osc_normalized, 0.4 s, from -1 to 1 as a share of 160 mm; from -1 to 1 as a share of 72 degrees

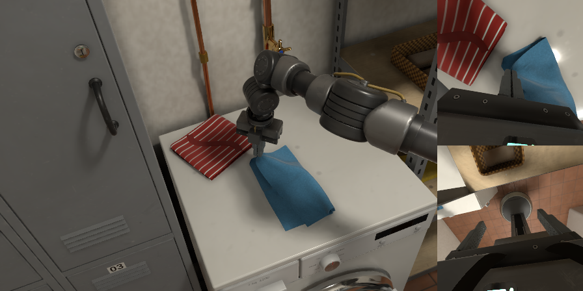R 386 13 370, 0 0 -100, 0 -100 0, 110. L 616 598 59, 9 6 -99, -67 -74 -10, 2. Camera -150 863 918, 69 -14 -71, -32 -94 -13

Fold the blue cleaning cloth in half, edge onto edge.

[0.000, 0.001, 0.000, 0.000, 0.000, 0.000, -1.00, 0.020, -0.001, -0.022, 0.000, -0.003, -0.003, 0.97]
